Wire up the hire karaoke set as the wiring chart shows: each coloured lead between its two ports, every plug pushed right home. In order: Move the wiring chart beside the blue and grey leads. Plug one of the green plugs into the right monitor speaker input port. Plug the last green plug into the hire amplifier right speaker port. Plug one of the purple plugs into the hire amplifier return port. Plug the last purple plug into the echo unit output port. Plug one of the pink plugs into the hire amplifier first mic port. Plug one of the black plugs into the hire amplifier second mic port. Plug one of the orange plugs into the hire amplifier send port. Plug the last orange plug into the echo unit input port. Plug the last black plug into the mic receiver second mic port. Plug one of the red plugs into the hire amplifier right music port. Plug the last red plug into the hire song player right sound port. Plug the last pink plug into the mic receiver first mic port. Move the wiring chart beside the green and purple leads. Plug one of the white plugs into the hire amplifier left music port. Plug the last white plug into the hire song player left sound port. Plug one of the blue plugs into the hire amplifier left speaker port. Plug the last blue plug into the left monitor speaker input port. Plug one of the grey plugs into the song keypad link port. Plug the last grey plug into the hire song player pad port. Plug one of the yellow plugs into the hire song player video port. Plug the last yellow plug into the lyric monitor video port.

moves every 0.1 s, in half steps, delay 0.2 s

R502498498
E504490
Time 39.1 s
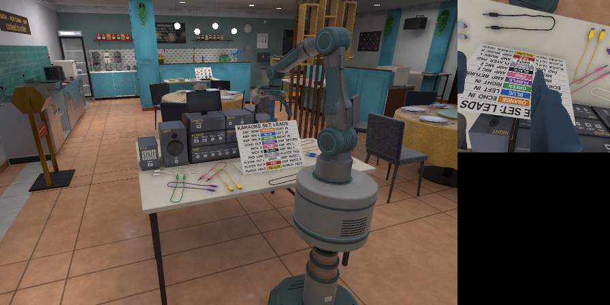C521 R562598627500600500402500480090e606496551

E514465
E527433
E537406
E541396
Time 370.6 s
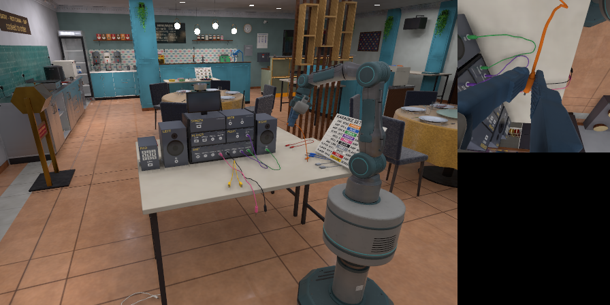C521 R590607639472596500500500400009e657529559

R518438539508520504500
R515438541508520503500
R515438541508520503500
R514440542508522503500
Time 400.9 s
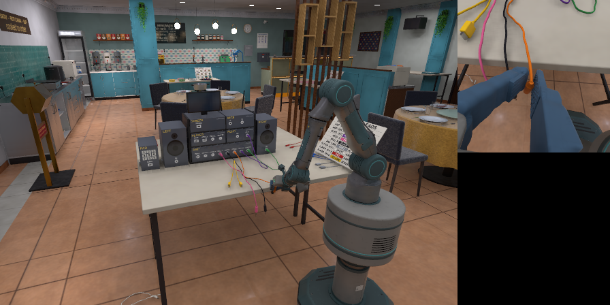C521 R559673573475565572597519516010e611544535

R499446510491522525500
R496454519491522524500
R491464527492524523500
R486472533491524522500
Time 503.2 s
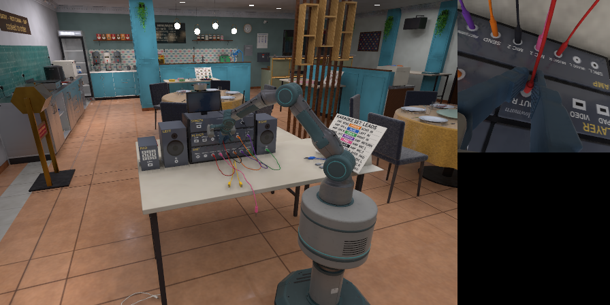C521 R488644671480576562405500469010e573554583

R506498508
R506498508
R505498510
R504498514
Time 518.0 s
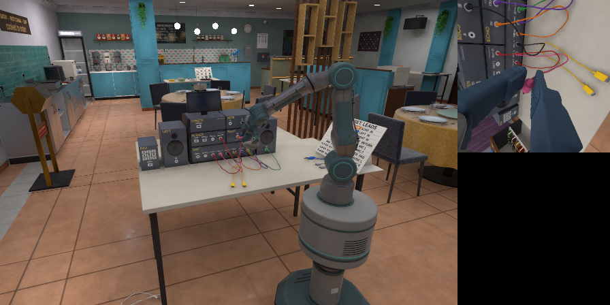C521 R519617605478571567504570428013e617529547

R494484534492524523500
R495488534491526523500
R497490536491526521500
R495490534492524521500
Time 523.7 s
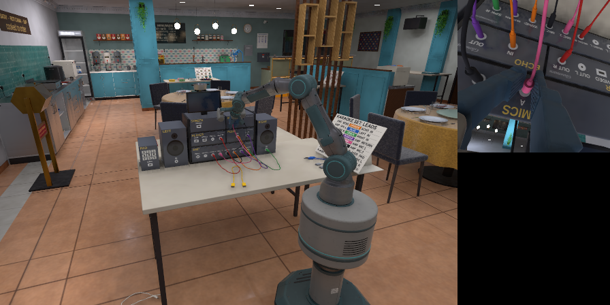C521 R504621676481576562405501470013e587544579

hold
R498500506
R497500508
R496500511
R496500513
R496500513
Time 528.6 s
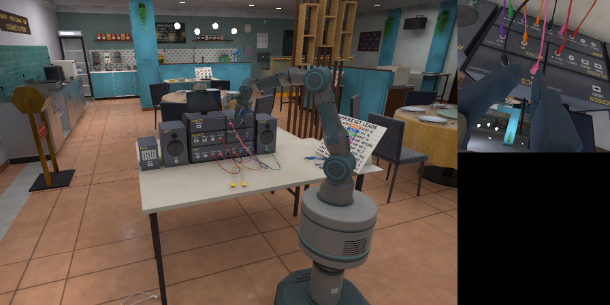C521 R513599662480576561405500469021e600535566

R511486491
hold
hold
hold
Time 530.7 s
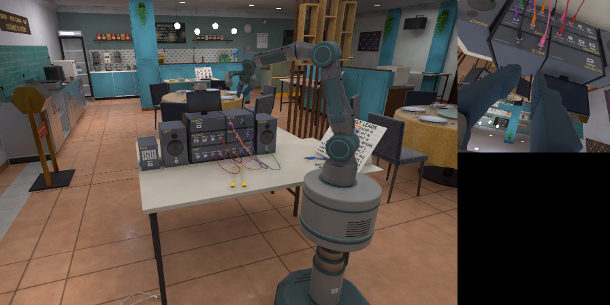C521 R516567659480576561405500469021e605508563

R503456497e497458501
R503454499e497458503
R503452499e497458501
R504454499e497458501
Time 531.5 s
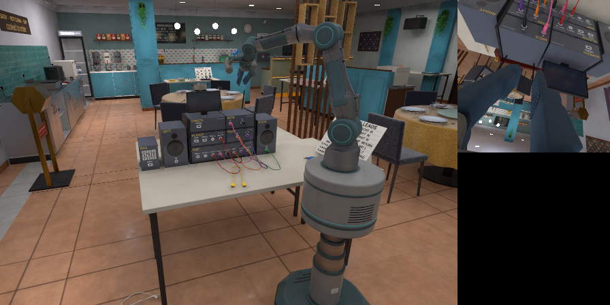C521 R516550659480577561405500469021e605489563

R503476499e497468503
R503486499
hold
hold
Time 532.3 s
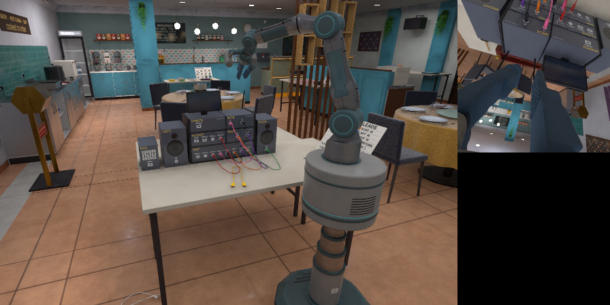C521 R516543659480577561405500469021e605481563

R570508505491526501500
R585510506489532501500
R593512506490536500500
R594516506488536498500
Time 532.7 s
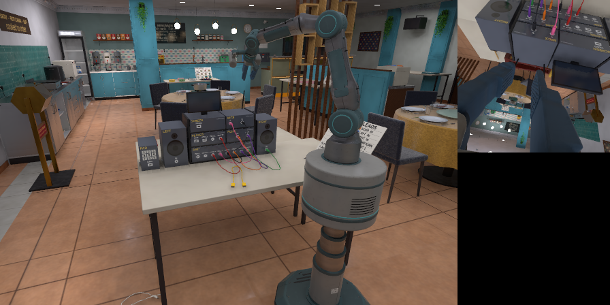C521 R526544660488579560402499483030e607480562

R592516507488536499500
R590512510488538500500
R591510509488538499500
R590512509488536500500
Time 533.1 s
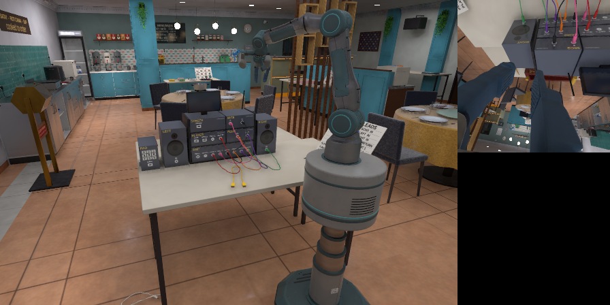C521 R545548661503584554400498509030e611479562

R592514509490536500500
R594514509489536499500
R589514507489536499500
R586516508488536498500
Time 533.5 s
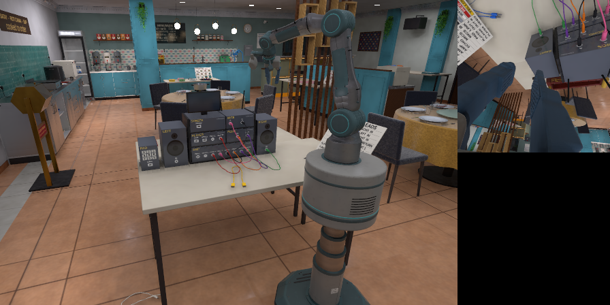C521 R563551664516588545406499535030e613479563

R586514507488536499500
R587512504488536500500
R589512502488536500500
R590514502488536501500
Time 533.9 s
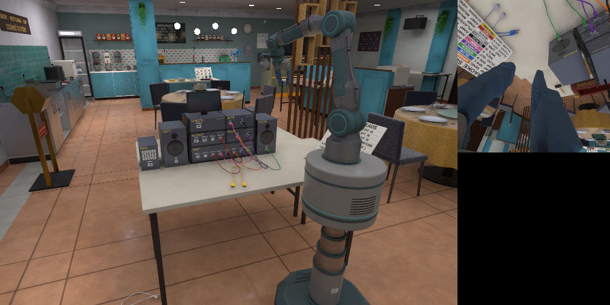C521 R581555666525592531419503558030e615479566

R587514502490536500500
R582512503491536502500
R576510501493536504500
R575508501492536506500
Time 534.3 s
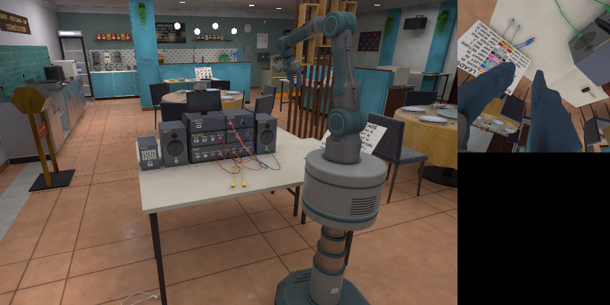C521 R599558667531594516436507577030e617480570

R574508500492536507500
R575508501494538506500
R572510501494536506500
R569512499495536506500
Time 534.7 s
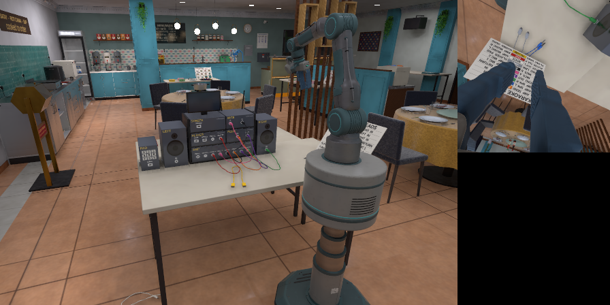C521 R615561668528596503459509591030e621481575

R568512501495536507500
R570510504494536506500
R574508500494536507500
R576508498495536507500
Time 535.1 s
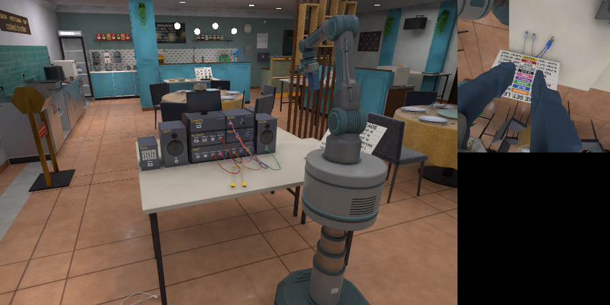C521 R630563668522597492484512598030e625482580

R575508497493536507500
R572508504494536508500
R570510506494536506500
R569510505494536506500
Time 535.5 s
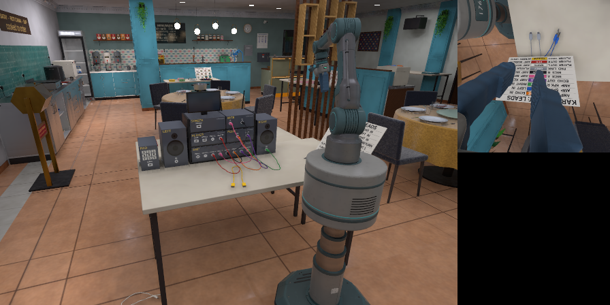C521 R645566669513598482509517598030e631485586

R567510503493534507500
R566510501493536507500
R566508501493536506500
R566506502494536506500
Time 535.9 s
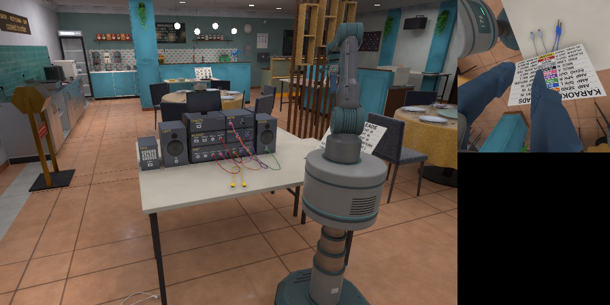C521 R660568670501597475533523592030e639489593

R566506504494536507500
R569508505494536507500
R569510505495536507500
R569512503494534506500
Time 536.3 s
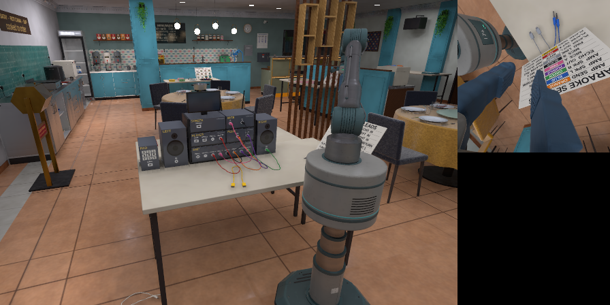C521 R675570672489595472555529578030e648494600

R568516505495534506500
R568522506494534508500
R571534505495534510500
R572544505496532510500
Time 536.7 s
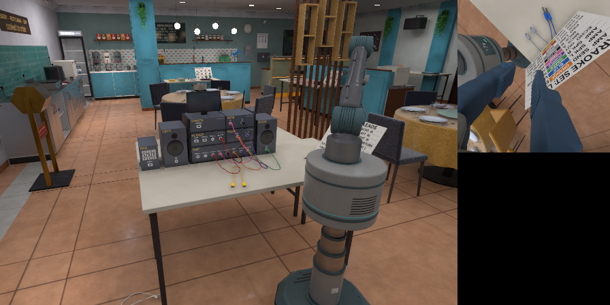C521 R690573673476593473571536560030e660503606

R574552508497530510500
R576558512499528512500
R570568511500526510500
R558570505499524509500
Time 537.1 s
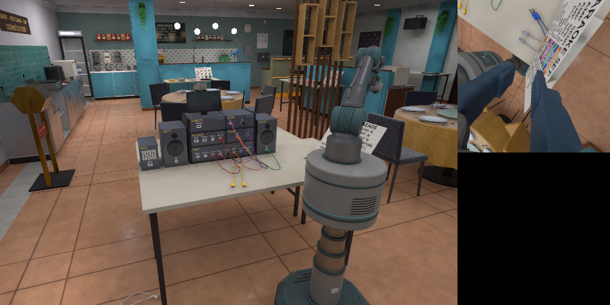C521 R706583676463590476580544541030e674516612

R532564500499520506500
R511556496500514504500
R492542494
R484532493
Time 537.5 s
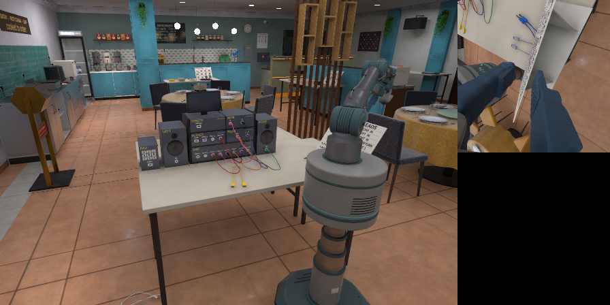C521 R716598677454587482582550527030e686531615

R486514496
R493504497
hold
hold
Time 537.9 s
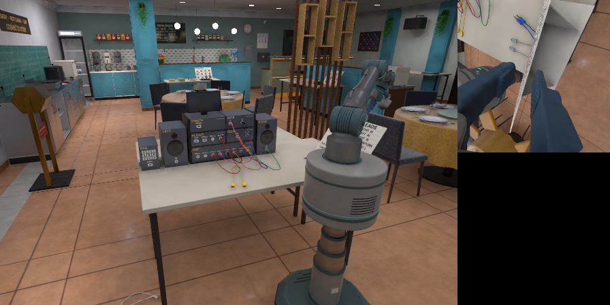C521 R714604677453587483583550526030e686530615

hold
hold
R495496496
R494496493
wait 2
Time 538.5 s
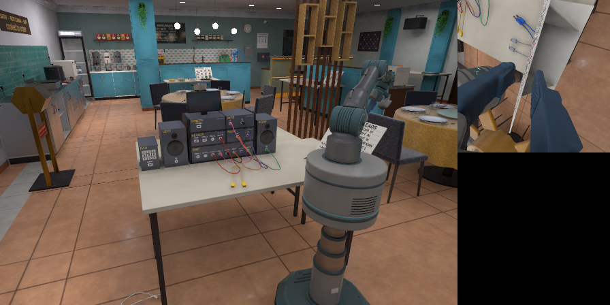C521 R714604677453587483583550527030e686530615

hold
R492506494
R484516491
R478528490
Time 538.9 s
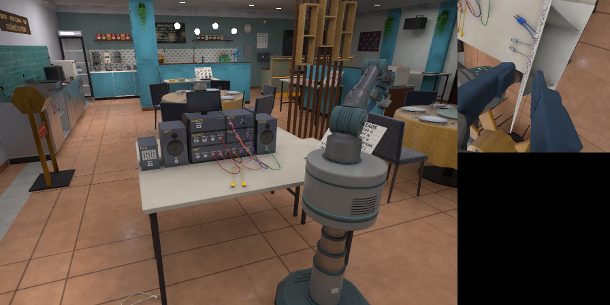C521 R714604677453587483583550527030e685529614

R476536490
R474540489
R472538488
R472536488
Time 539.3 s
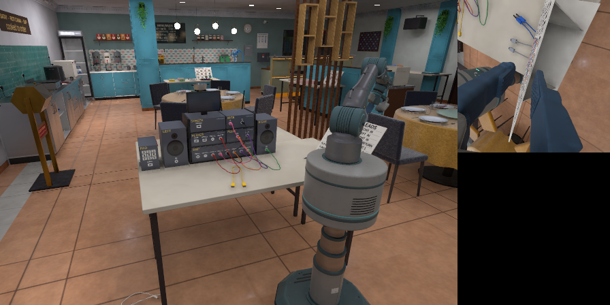C521 R710610675453587483583550527030e684527614

R474534491502502501500
R475532492
R480528491500500500490
R484520491
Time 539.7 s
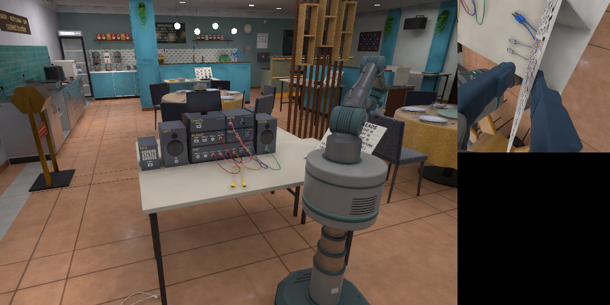C521 R705618673453587484583550526030e682525614

R488512493501500498482
R491504492
hold
R497496497
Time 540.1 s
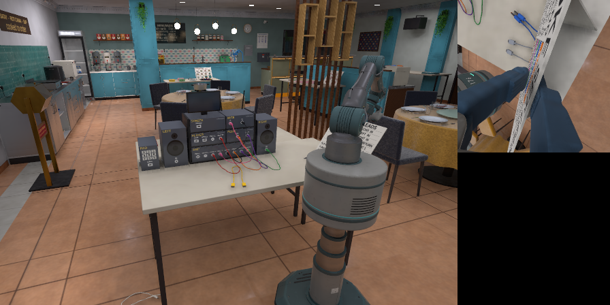C521 R702624672453587484583550526013e681524614

hold
R497496497500500500497
hold
R497496497500500500493
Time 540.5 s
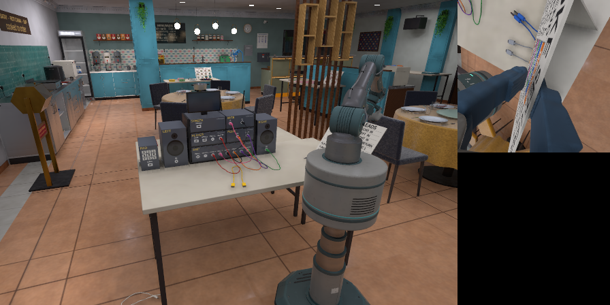C521 R701624672453587484583549526012e681524614

R499496497
hold
hold
hold
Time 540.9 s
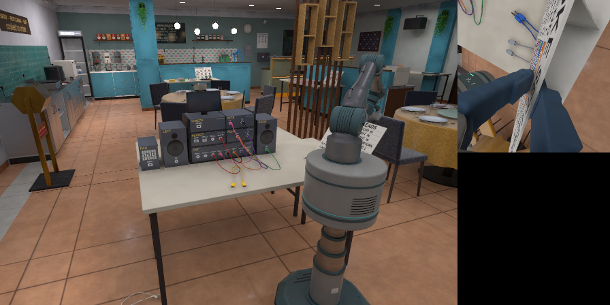C521 R701624672453587484583550526002e681524614

hold
hold
hold
R499492497
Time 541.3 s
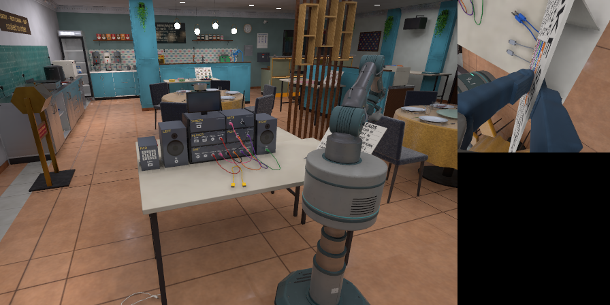C521 R701624672453586483582550526002e681524614

R497486497
R497480497
R496472498
R498464499
R498452499
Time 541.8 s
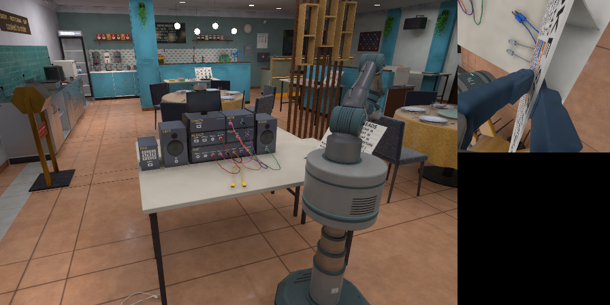C521 R701622672454587484583549526002e680522613

R496446498
R496446500
R498456499
R501466498
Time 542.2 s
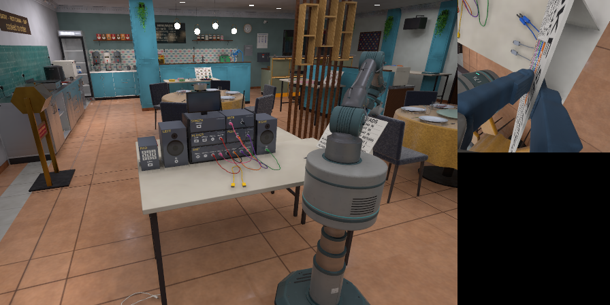C521 R701614672453587484583549526002e679519612

hold
R499492497
hold
hold
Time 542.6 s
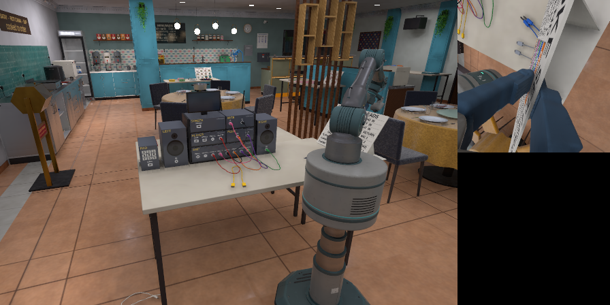C521 R701607672453587484583549526002e678517611

hold
R497490497
R497482497e503494503
R499472497e505482504
R499464497e505474504
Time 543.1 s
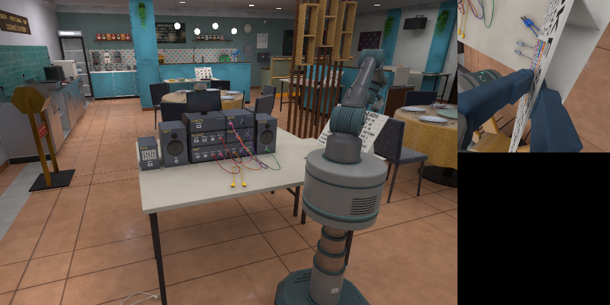C521 R701607672453587484583549526002e678517611

R499458497e505470504
R497448497e503464503
R497440497e502460501
R497446497e503464503
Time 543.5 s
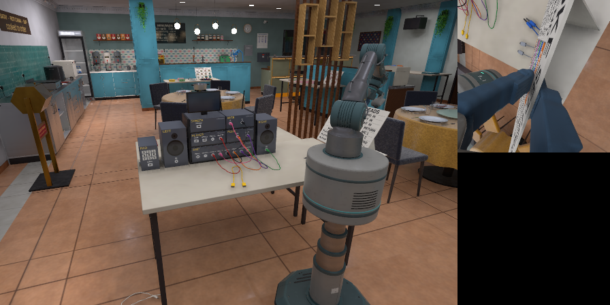C521 R701599672453587484583549526002e678511611

R499452497e505466504
R499454497e505466504
R499454497e505466504
R497456497e505466504
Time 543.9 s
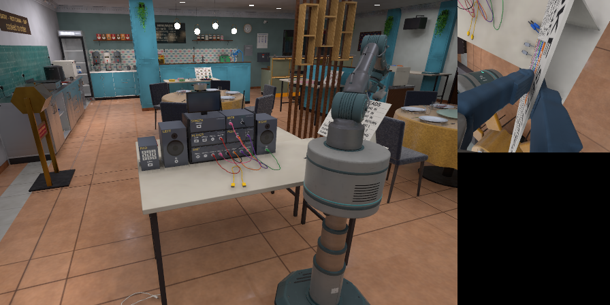C521 R701589672453587484583549526002e678501610

R497454497e505466504
R497454497e505466504
R499452497e505466504
R499454497e505466504
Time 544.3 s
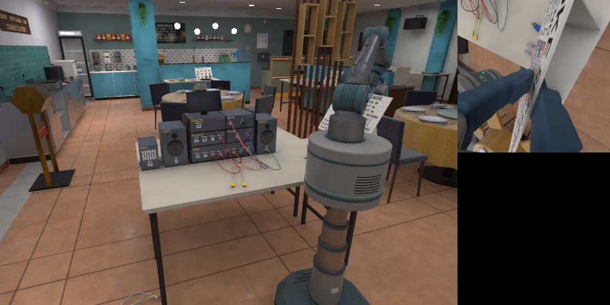C521 R701580672453587484583549526002e678492610

R497452497e505466504
R497454497e505466504
R497452497e505464504
R497452497e505464504
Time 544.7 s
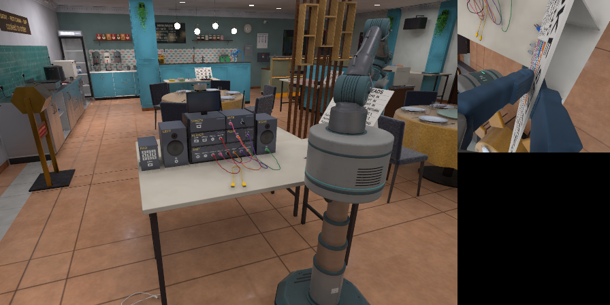C521 R701571672453587484583549526002e678483610

R499452497e505464504
R499452497e505464504
R500450496e505464504
R498452495e505466504
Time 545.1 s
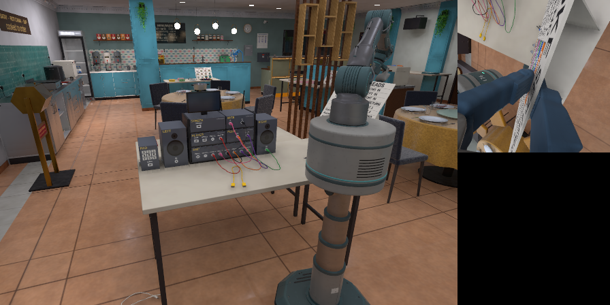C521 R701562673453587484583549526002e678474610

R497454497e505466504
R497452497e505464504
R497450497e505464504
R497454497e505466504
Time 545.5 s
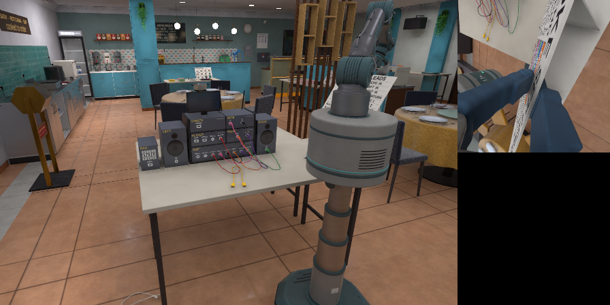C521 R701553672453587484583549526002e678465610

R497460497e506468507
R497466497e506470507
R497474497
Re505496504
